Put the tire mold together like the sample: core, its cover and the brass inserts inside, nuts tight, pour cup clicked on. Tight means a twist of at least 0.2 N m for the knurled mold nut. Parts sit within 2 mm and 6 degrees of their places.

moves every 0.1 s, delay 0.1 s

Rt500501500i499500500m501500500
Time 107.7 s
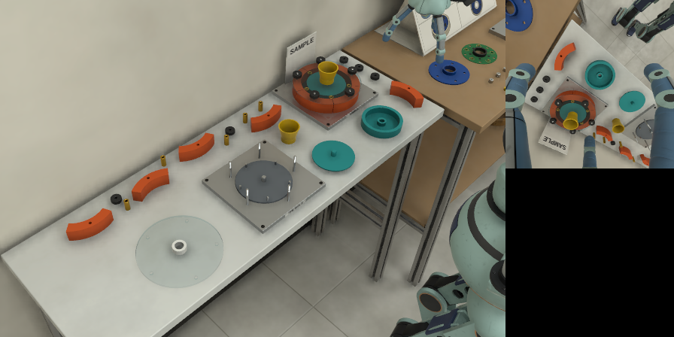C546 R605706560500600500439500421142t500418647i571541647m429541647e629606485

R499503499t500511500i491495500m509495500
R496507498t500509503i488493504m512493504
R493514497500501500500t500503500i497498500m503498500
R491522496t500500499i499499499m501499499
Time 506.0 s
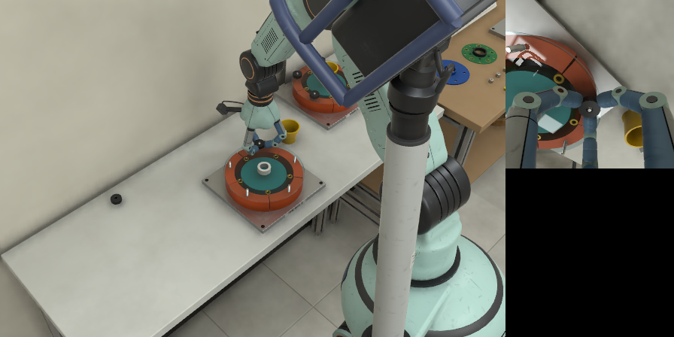C546 R507756518500600499555501584021t500482634i516509634m484510635e538625475

Rt500506495i491495493m510494492
Ri492496495
Rm509494494
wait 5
R500499500500504500500t500507496i491495494m510493492
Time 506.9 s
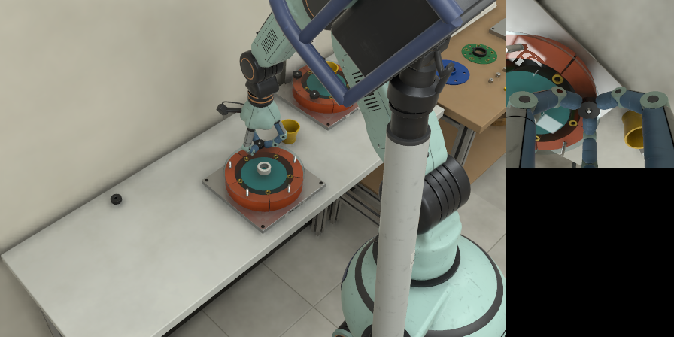C546 R507757518500600499555501584020t500481631i515508631m485509632e538626475

R500499499500507500500t500508496i490494493m512492491
R499499499500508500500t500507496i491495494m511493492
R499499499500508499500t500506496i491496494m509493493
R499499499500508499500t500507496i489495493m510491492
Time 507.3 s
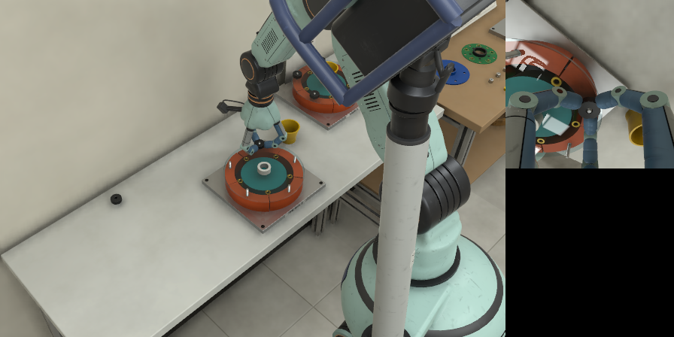C546 R507757518500600499563501578020t500481631i516507631m485510632e538626475

R500499499500508500500t500508495i488495492m511490491
R500499499500508500500t500509494i487495491m512489489
R499499499500509500500m511489490
R499499500500509500500i486496491m511488490
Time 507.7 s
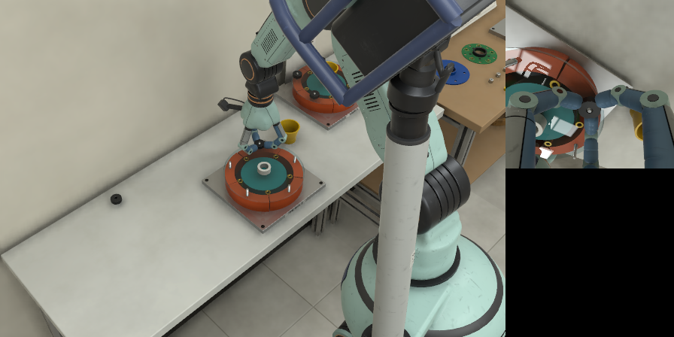C546 R507757518500600499571500570020t500482631i517506631m486511631e538626475

R499499500500508500500
R499499500500506500500
R499499500500504500500
R500499499500503500500t500508495i486498492m510486490
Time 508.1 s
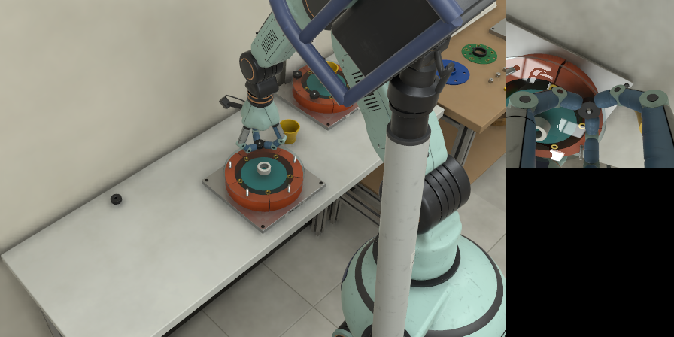C546 R507757518500600499578501563020t500482631i516505631m486511632e538626475

R500499499500503500500
R499499499500504500500i485499492m509485490
hold
R499499499501503500500
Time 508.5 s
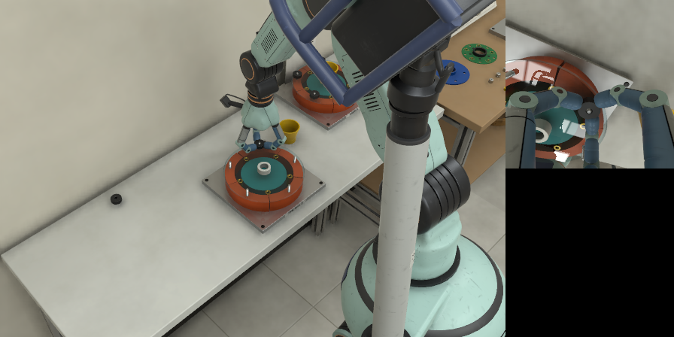C546 R507757518500600499580501560020t500482631i516505631m486512632e538626475

R499499499501504500500i485499492m509484489
R499499499500504500500
R499499500500503500500
R499499500500503500500i485500492m509483489
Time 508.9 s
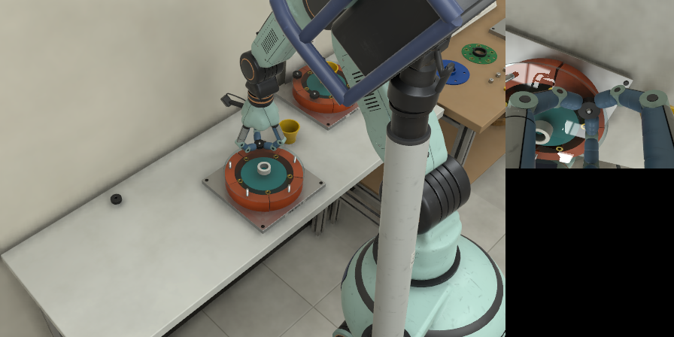C546 R507757518499600500583501556020t500482631i516506631m486511632e538626475

R499499499500503500500
R499499499500503500500
R500499500500503500500
R500499500500504500500
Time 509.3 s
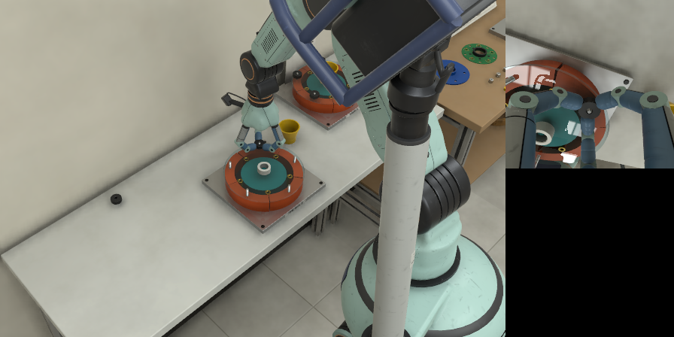C546 R507757518499600500584501554019t500482631i515508631m483507631e538626475

R500499500500504499500
R500499500500503499500m512489490
R500499500500503500500
R500499500500506500500
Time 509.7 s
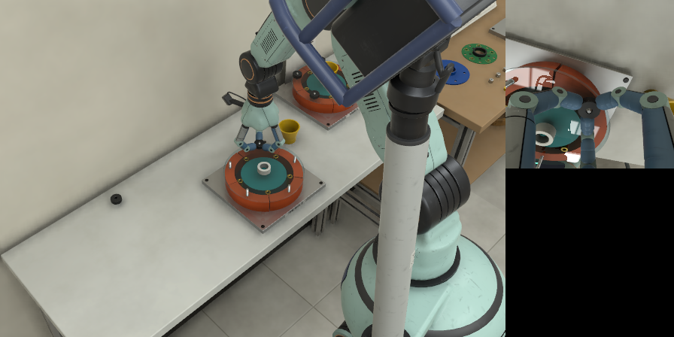C546 R507757518500600500586500550019t500482631i515508631m483506631e538626475

R500499500500508500500
R500499500500506500500
R500499500500504500500i486497492m512489490
R500499500500504500500
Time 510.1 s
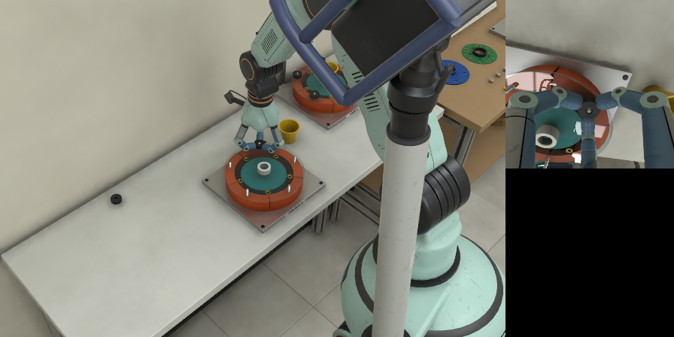C546 R507757518500600500590500543019t500482631i515508631m484507631e538626475

R499499500500504500500
R499499500500503500500
R500499500500503500500
R499499500500504500500
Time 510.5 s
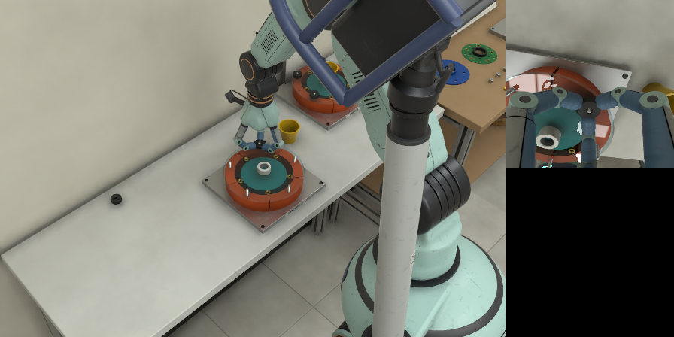C546 R507757518500600500592500540019t500482631i515508631m484508631e538626475

R500500500500499500500
R500500500500498500500
hold
hold
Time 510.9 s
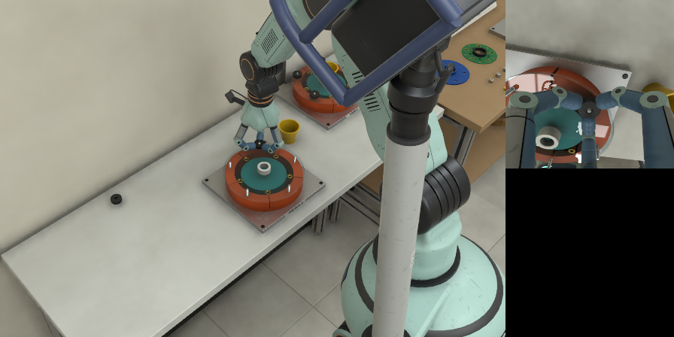C546 R507757518500600500592500540019t500482631i515508631m484507631e538626475

hold
R500500500500503500500i486496491m512489490
R500500500500505500500
R500500500500506500500
R500500500500506500500
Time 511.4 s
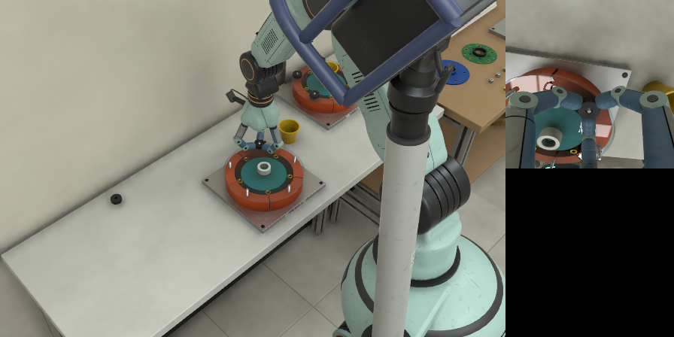C546 R507757518500600500593500536019t500482631i516507631m484508631e538626475

R500500500500506500500
R500500500500506500500
R499500500500506500500
R499500500500506500500
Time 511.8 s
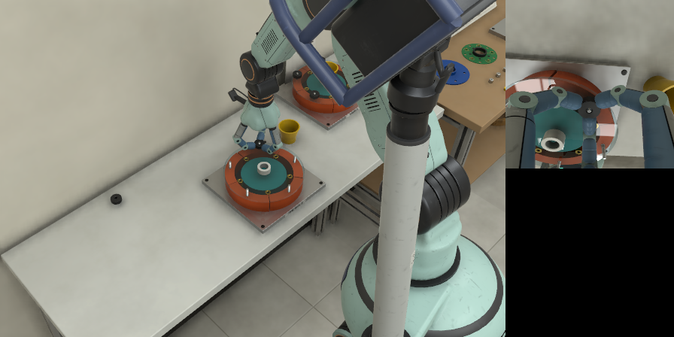C546 R507757518500600500596500529019t500482631i516506631m485508631e538626475

R499500501500505500500
R500500501500504500500t500508496i485499491
R500500500500503500500
hold
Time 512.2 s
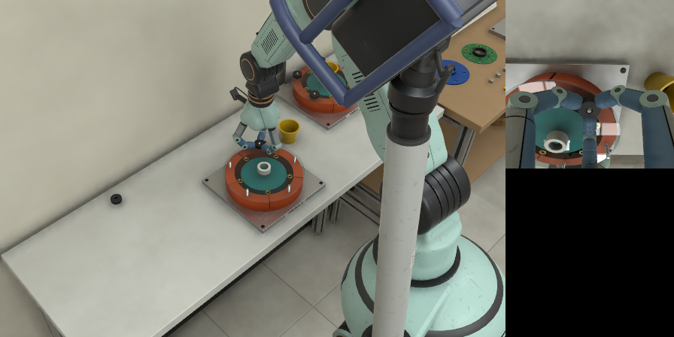C546 R507757518500600500597500524019t500481631i516506631m485509631e538626475

R499500500500503500500
hold
R499500501500503500500
hold
